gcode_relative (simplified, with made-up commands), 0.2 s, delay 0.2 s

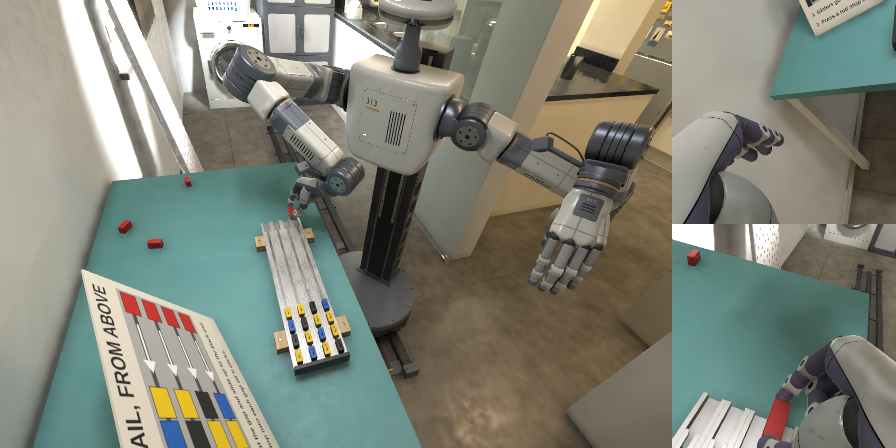R 404 -116 71, 36 -30 -88, -63 -78 1, 17, tips 16 25 124, 16 68 125, 7 45 63, -10 43 56, -22 42 51. L 406 464 240, 0 0 -100, -100 0 0, 96, tips 15 12 123, 21 -106 124, 4 -106 125, -13 -107 122, -28 -104 102. Base. Camera 973 347 663, -66 -37 -66, -54 84 7

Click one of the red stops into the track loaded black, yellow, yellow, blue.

T1 G91 G1 X-0.1 Y0.9 Z-2.4 A0.0 B0.0 C0.0 S1.3
